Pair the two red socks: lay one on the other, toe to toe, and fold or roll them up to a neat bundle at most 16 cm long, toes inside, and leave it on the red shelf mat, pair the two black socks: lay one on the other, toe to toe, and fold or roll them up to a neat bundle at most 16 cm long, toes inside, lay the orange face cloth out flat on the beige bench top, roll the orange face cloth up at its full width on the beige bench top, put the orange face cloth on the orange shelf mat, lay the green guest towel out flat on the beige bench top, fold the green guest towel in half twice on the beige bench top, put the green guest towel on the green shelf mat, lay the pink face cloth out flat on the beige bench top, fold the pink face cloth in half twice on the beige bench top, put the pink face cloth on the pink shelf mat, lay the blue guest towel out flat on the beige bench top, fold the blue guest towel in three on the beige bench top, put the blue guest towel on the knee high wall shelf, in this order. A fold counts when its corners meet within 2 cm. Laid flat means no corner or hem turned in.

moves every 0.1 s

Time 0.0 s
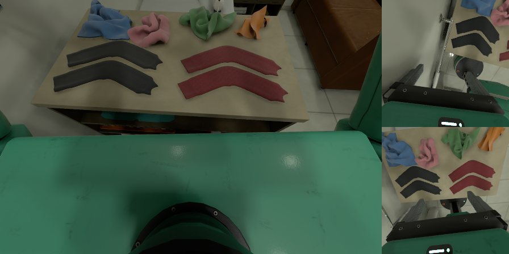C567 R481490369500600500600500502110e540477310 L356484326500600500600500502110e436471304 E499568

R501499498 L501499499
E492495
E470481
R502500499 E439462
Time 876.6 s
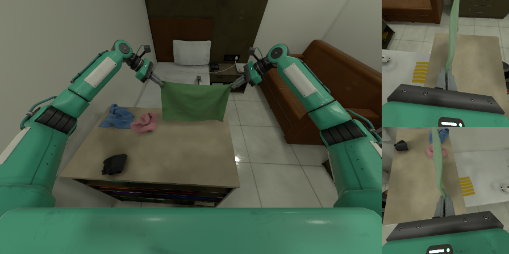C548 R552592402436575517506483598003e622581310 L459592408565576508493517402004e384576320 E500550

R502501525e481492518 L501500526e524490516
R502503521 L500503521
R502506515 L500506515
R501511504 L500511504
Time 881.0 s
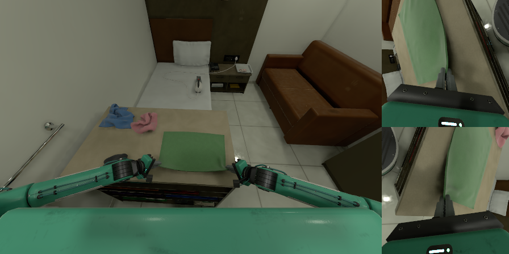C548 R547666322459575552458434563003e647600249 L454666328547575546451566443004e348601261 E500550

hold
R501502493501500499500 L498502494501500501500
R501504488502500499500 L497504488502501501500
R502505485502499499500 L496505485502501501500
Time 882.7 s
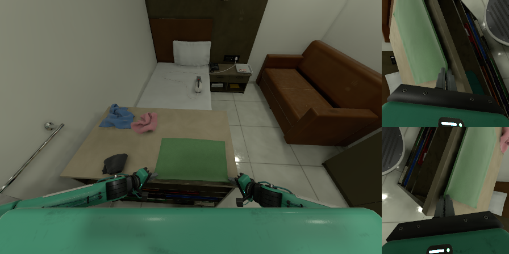C548 R548671308460574554456433559003e649599240 L451671313546574549449567446004e346599251 E500550

R502500496500500499514 L498499496500500500505
R501499497500500499506 L499499497
R499498499500500500511 L500497500500500500509
R499498500 L502496501
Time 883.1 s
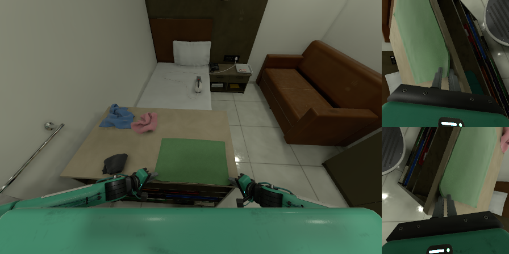C548 R548671307460574554456433559016e649599240 L450671313546574548449567446016e345599250 E500550

R499496501500500500509 L501497501
R501497497 L498498497
R504498492 L494498492500500500503
R506499489 L492499490
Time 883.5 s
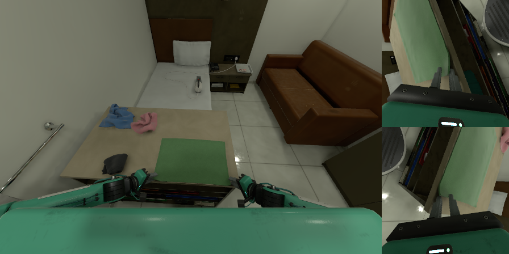C548 R550670305460574554456433559018e650597239 L449670311546575548449567446019e344597249 E500550

R507499489 L492499491
R507499490 L493499491
R506497491500500500507 L493498491500500500506
R505489493 L494489493
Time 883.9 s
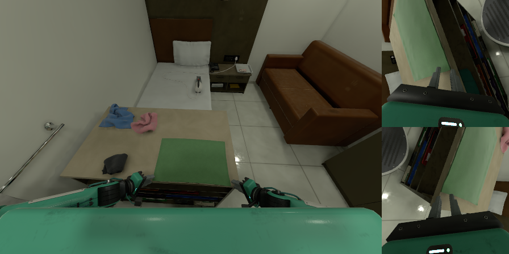C548 R552669302460574554456433559025e652593237 L446669308546574548449567446025e342593247 E500550

R503480495500500500509 L496479495500500500505
R502475496 L497475496
R502476497 L497477497
R502485498 L498485498
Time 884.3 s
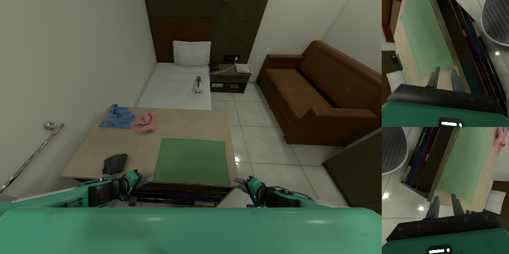C548 R553660300460574554456433560030e655585238 L444660307546575548449567446030e340586246 E500550

hold
R500499499
hold
hold
hold
hold
hold
L500499499
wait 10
R497501501500507500504 L502502500500494500504
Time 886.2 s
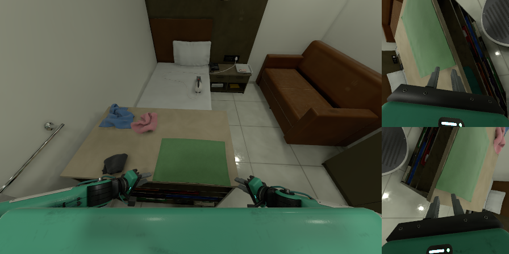C548 R554659300461574554456433560031e655584238 L444659307545575549449567445031e339585246 E500550

R495504502500513500509 L503504501500487500509
R494505502501515500500 L503505501501484500500
R493505501501515500504 L503504502501484500504
R493505501500516500500e482537493 L504505502500484500500
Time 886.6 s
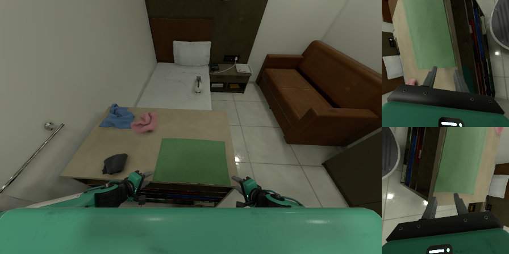C548 R551661301472574561469433567043e650597234 L446661308535574557461567437043e343595244 E500550

R494505502500516500504 L504505502500484501504
R494505503500516500500 L504505501500485501500
R493505502500515500505 L504505501500485500505
R493504501500515499500 L503505501500484500500e518529497
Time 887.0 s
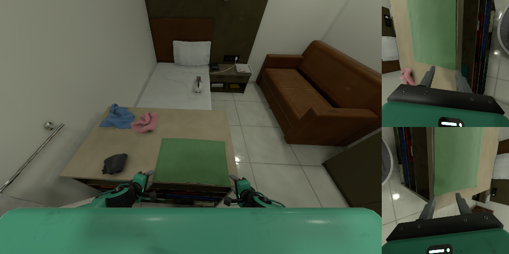C548 R548664303489574566488433573052e640613231 L447664309519575564479567428052e350608242 E500550

R493504501500516499504 L503504502500484500504
R494505502500516500500 L504505502500485500500
R494507502500514500500 L504507501500486500500
R496512501500509500500 L502512500501491500500
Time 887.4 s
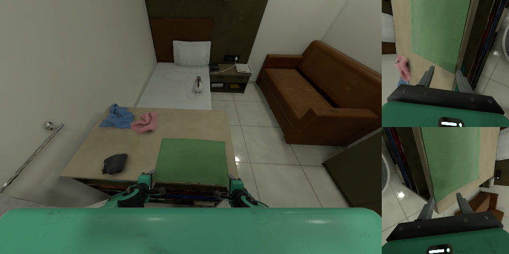C548 R545667304503574567504433574056e628627227 L449667310505575566495567426056e359620240 E500550

R498517500 L501518499
R500520499 L500521499
R500520499 L500520500
R500515499 L500514499
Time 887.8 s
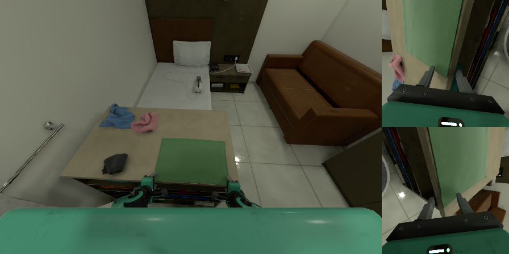C548 R545675304505574567504433574056e625629225 L449676310504574567495567426056e361623238 E500550

R500509499 L500508499
R500506499 L501506499
R500505498 L500506498
R500503496 L500503496
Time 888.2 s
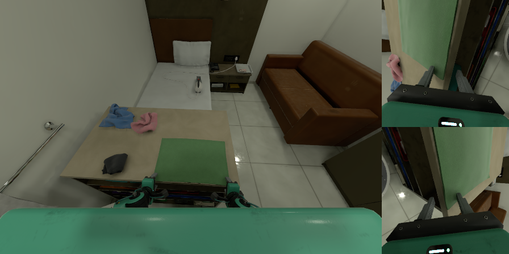C548 R545678304504574567505433574057e625629225 L449678310504574567495567426057e362624238 E500550

R500502494 L500501494
R500502493 L500501492
R500501492 L499501491
R500501492 L499501491
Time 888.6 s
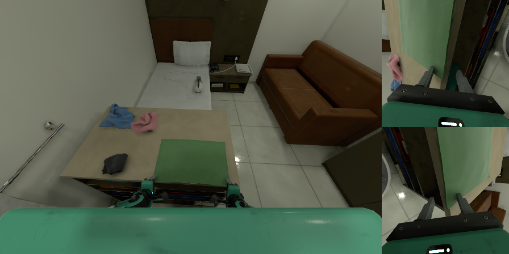C548 R545678302504574567505432574057e625629223 L449678307504574568495568427057e362623236 E500550

R500502492 L499501492
R500502492 L499502492
R500501493 L499502492
R500501495
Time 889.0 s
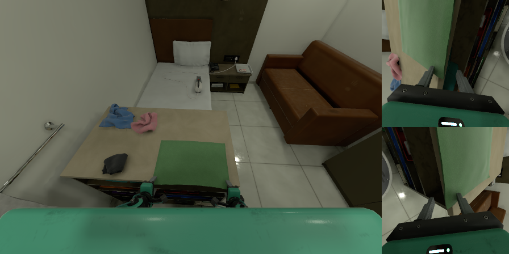C548 R545678299504574567504432574057e625628222 L449678305504574568495568427057e361622234 E500550

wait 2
L500501498
R501501498499500500503
R501499499 L500499499
R501496500499500500496 L500496500499500501497
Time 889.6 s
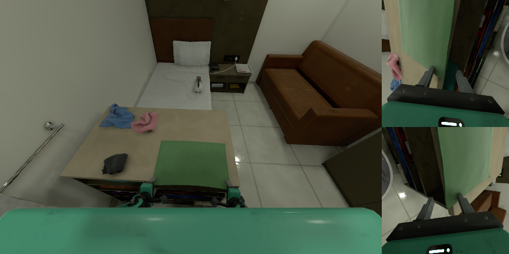C548 R545678299504574567504433574060e625628221 L449678305504574567495568426056e361622234 E500550

R500493501 L500493500
R500493502500500500496 L500492501499500500496
R500494504 L500494504
R501496507500500500495 L501497508500500500496
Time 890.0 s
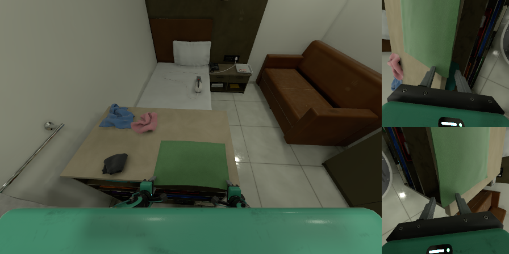C548 R545675300504574567505433574051e625628222 L449675306504574567495567426050e361622236 E500550

R501497508 L501498509
R500498508500500500490 L500497509500500500490
R500497504 L500497504
R500496499500500500490 L500496499500500500490
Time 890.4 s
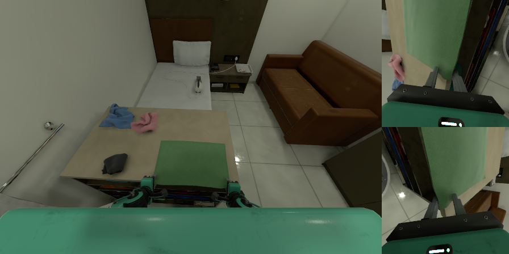C548 R545674303504574567505433574036e625629224 L449674309504575566495567426036e361623237 E500550

R500495496 L500495496
R500494497501500500490 L500495497501500500490
R500497497500500500494 L500497497500500500493
R500497498501500500493 L500496498501500500493
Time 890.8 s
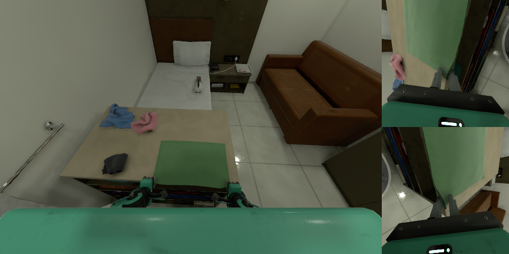C548 R545673302504574567504433574017e625628224 L449673308504575567495567426019e361622237 E500550

R500499497500500500496 L500498497500500500493
R500498497500500500494 L500499496500500500491
R500498498
R500500498500500500497 L500500498500500500495
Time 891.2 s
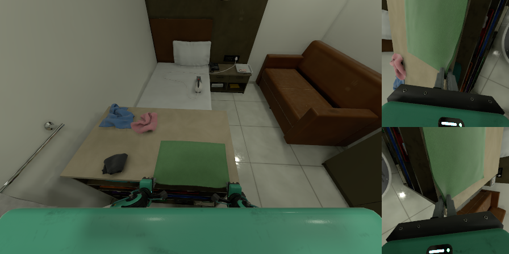C548 R545672302504574567504433574008e626628223 L449672307504574567495567426008e361622236 E500550

R500500497
R500501497 L500500497
R500501497 L500501497
R500502497
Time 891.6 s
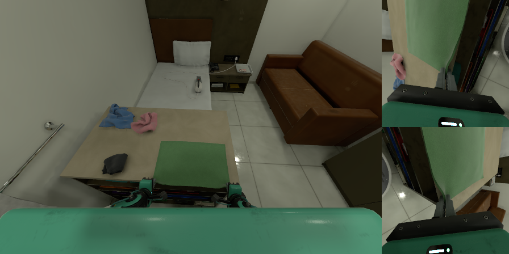C548 R545672301504574567505433574004e626628223 L449672307504574567495567426004e361622236 E500550

hold
R500501498500500500490
hold
hold
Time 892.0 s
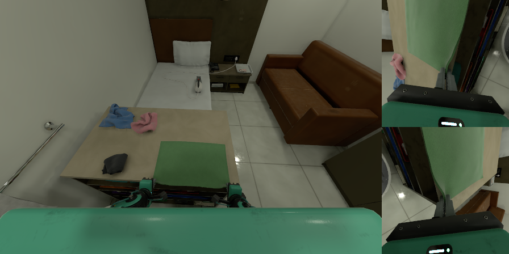C548 R545672301504573568505432573003e626628223 L449672307504574567495567426004e361622236 E500550

hold
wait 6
R500495500 L500494501
R501488502498500499500 L500487503499500500500
R501482506493500500500e500503517 L500481506493500501500
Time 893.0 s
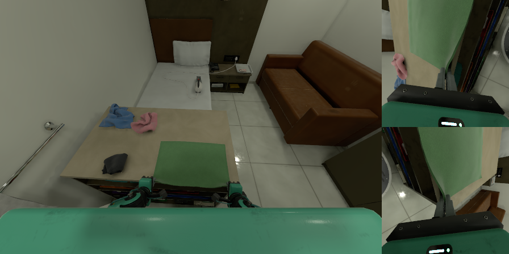C548 R545669302505575566504434575003e626628224 L449669308504575566495566425004e360622237 E500550

R500479509487500501500e498505526 L500478508487500501500e501500528
R500478511484500501500e494508531 L501478511484500501500
R500479512484500501500 L500479512484500501500
R500480513484500501500 L501480513484500501500
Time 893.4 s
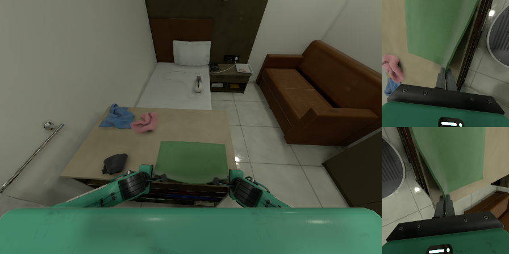C548 R545661306503587550505450586003e624631236 L449661312503587549494549413004e362622249 E500550

R500482513485500501500 L501482514485500501500
R500484515486500501500 L501484515486500501500
R501485516486500500500 L500485516486500501500
R501486517486500501500 L500486517486500501500
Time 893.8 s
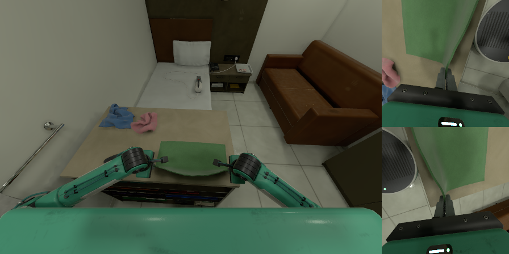C548 R545653314502596527505472596003e618635250 L449653319501596527494527404004e367624263 E500550

R501487518486500501500e489499538 L501487518486500501500
R501490519485500501500e494493542 L501489519486500501500e513495535
R501493520485500501500e496489542 L501491520485500501500e509487538
R500495521485500501500e497486541 L501494521484500501500e508484538
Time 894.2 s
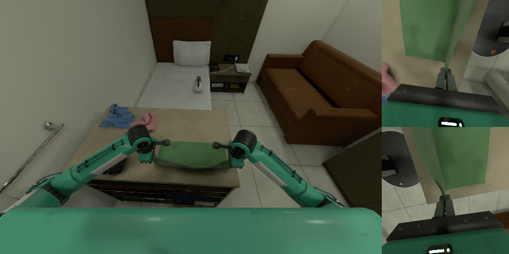C548 R546650322501600506506494600003e615632267 L449649328500600505493505400004e372622278 E500550

R500495522485500501500e500481541 L501495521485500501500e508483536
R501496522484500501500e501478539 L501496521485500501500e509483534
R502498521485500501500e500478536 L501498521485499501500e510483532
R501500521486501501500e498481531 L501501521485499501500e511483530
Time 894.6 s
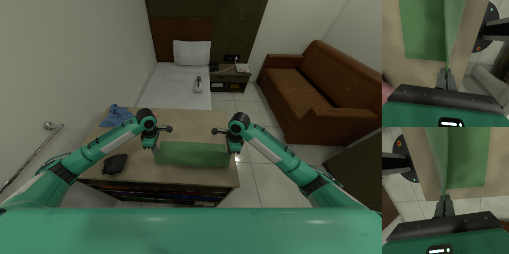C548 R546649332500598483505517598003e615624283 L450649337498598482494481402004e376614293 E500550

R501503521486501501500e495484528 L501503521486500500500e512483528
R501505521486500501500e493485526 L501504521487500500500e513484527
R501507520487500501500e491486525 L501506520487500501500e515485526
R501508519487500501500e489486525 L501508520487500501500e518485526
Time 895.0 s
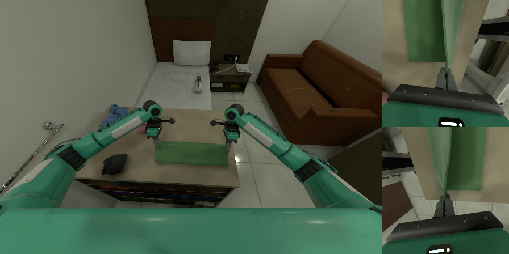C548 R546652341498593462506538592003e612617294 L450651347497592461494461408004e382607304 E500550

R501509519487500501500e487486525 L501510519487500501500e520485525
R500512519487500501500e487483526 L500513519487500501500e522484525
R499515518486500501500e485481528 L500515518486500501500e525483526
R500517518486500501500e481482528 L500517518487500500500e530484526
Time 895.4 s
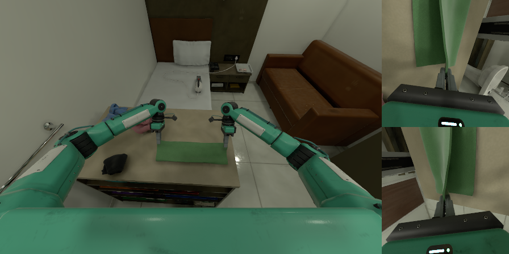C548 R546658349497582443505557582003e607610305 L451657355496582443495442418004e391600315 E500550

R501517517488500501500e478484525 L500517517488500500500e533486524
R501510510493500500500e485490516 L500510510493500501500e524492515
Le511498506
L500499498
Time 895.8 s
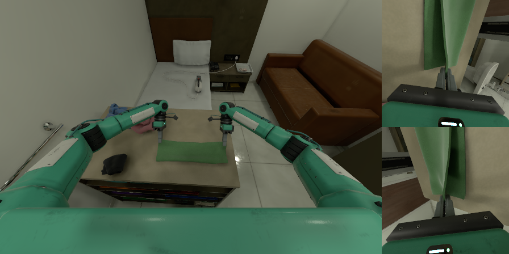C548 R547662353496577436504564577003e601605312 L451661359495576435495435424004e399597320 E500550

hold
hold
hold
R500500500
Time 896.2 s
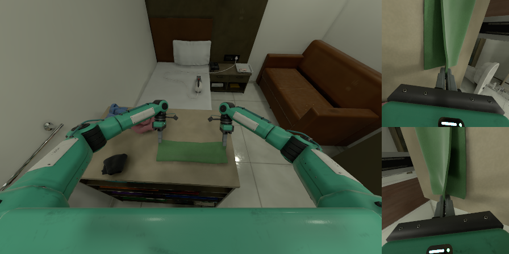C548 R547662353497577436504564577003e601605312 L451662359495576436495436424004e399597321 E500550

R500500500
hold
hold
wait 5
R500504500498500500500 L500504501498500500500
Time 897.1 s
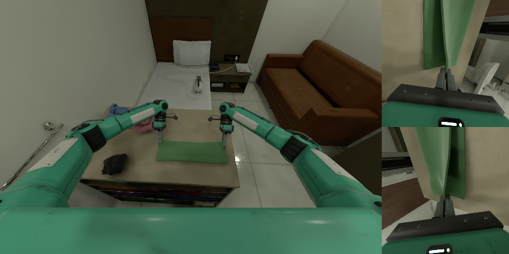C548 R547662353497577436504564577003e601605312 L451662359495577436495436424004e399597321 E500550

R501509502496500501500e489498508 L500509503496500500500e517499508
R501511504495500501500e487495510 L500511504495500500500e520497509
R502510505496500500500e486495510 L501510504496500500500e521498508
R501509502497500500500e487497508 L501509502497500500500
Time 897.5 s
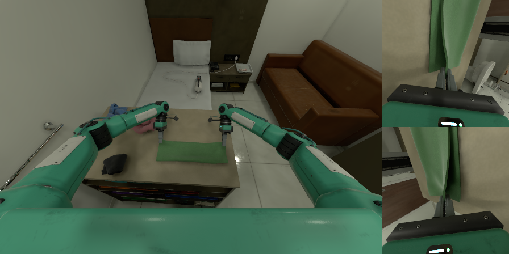C548 R547666355496573432504568573003e597604315 L451665361495573431495431428004e406596323 E500550

R501507501498500500500e489497507 L500508501498500500500
R501506501498500500500e489497507 L499507500498500500500
R500506501498500500500e488497507 L500507500498500500500
R500504500
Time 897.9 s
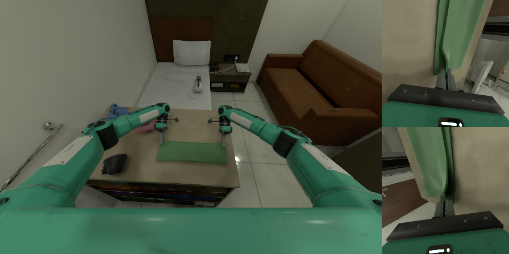C548 R547670356496570429504571570003e594603317 L451670362496570428495428431004e411598324 E500550

R500501499 L500501499
hold
hold
hold
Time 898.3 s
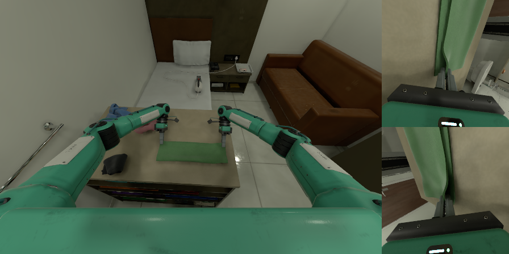C548 R548671356496570429504571570003e593603317 L451670362495570428495428431004e412598324 E500550

hold
R500499498
hold
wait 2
R499497499499500500514 L500497499500500500505
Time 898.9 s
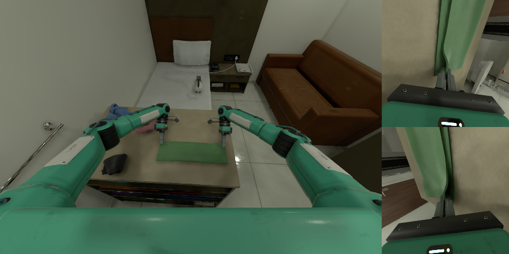C548 R548670356496570429504571570003e593603317 L451670362495570428495428431004e412598324 E500550

R499496499499500500511e497494505 L500496499500500500510
R500495499500500500500e499492505 L500496499
R501496500e498493504 L500496499
R500497502e494493506 L500496502
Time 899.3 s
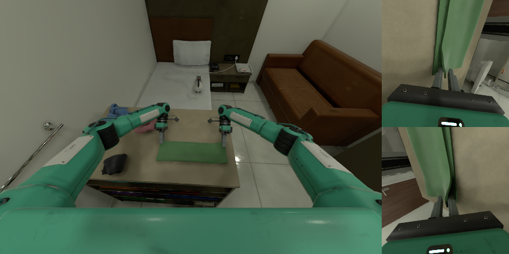C548 R548669356496570428504572570014e594600318 L451669362495569428495428431014e411597324 E500550

R500498505e491493507 L500497505
R501498508 L500498507
R501498508500500500504 L500499508500500500504
R500499508501500500500 L501498509501500500500
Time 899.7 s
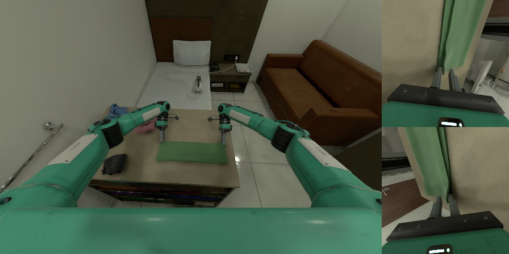C548 R548669360496570428504572570018e591598321 L451669366496569428495428431018e416597326 E500550

R500498509502500500500 L501498509502500500500
R500497510503500500500 L501498509503500500500
R500496509504500499506 L501497509504501500506
R500491506508500499500 L500491506508500500500
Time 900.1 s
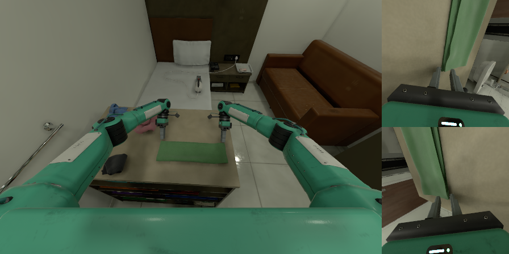C548 R548668364496573432504568573024e589597322 L452668370495573432495432427024e420595327 E500550

R500485502512500499508 L500485502512500500508
R501481500514500499500 L499481500514500499500
R500481500515500500508 L500480500515500499508
R500481502515500500500e524486495 L499481501515500499500
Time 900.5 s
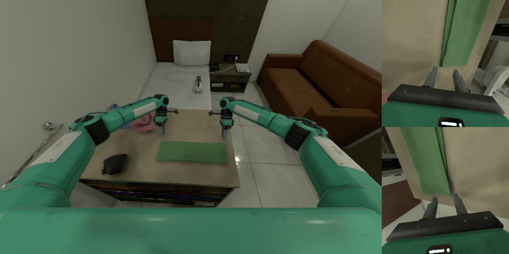C548 R548660365497586449505551586040e601593319 L452660372496586449495449414040e404591325 E500550

R500483502513500499500 L500483501513500498500e475488495
R500489500508500499500 L499489501508500499500
R499495499
hold
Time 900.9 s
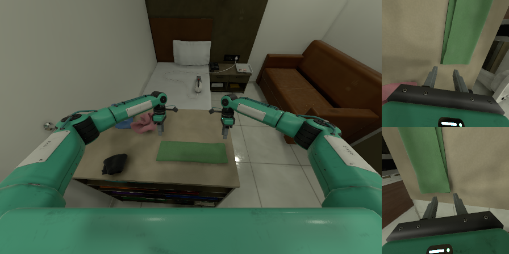C548 R548657366498591458505542591040e607589318 L451657372496591458494458410040e396587324 E500550

hold
R494502490506500500508 L505501488506500499508
R489504479512500500515 L510503476512500499515
R487504474515500499500 L510504472515500499500
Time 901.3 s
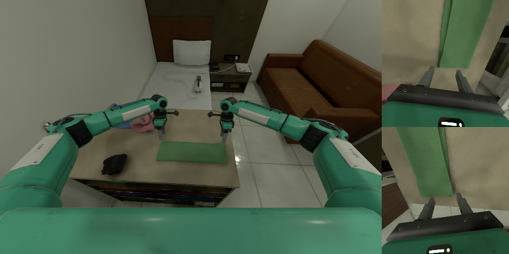C548 R545658361498595469505531595055e611589315 L454658366497595468494468405055e391588320 E500550

R486504476515500499508 L510504474515499499508
R486506477514500500500 L511506476514499499500
R486506477514500500507 L511506477514500499507
R487505476514500499500 L511505475514500499500
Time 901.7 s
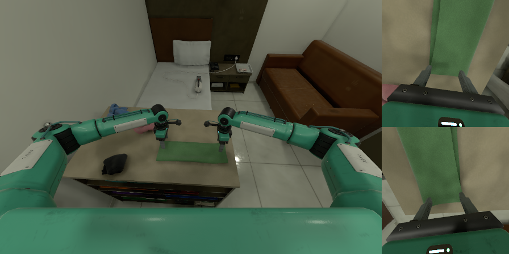C548 R539661351500600490506510599070e618591309 L459660356499599490494490401070e382590314 E500550

R487505477513500499500 L511505476513500499500
R490510486508500500500 L510510485508500499500
R492516495 L508516494
R492518501 L508518499e509507503
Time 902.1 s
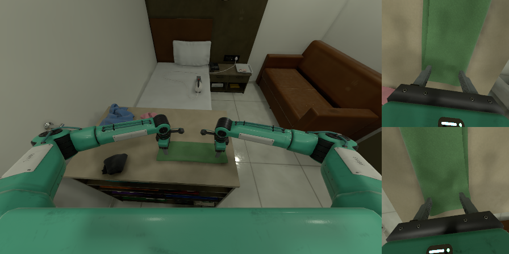C548 R535666347500600500506500600070e618595308 L463666351500600500494500400070e380594312 E500550

R493517501 L507518500
R496513499 L504513499
R498509498 L502509497
R500507498 L501507498
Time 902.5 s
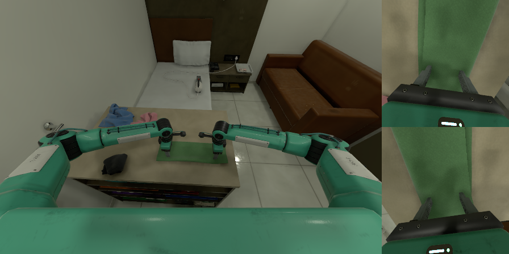C548 R533672347500600500506500600070e615598308 L465671351500600500494500400070e382596312 E500550

R500507500 L500507498
R501505508500495500500 L501504494500495500500
R502503516500489500500 L501503489500489500500
R502503520500486500500 L502503486500486500500
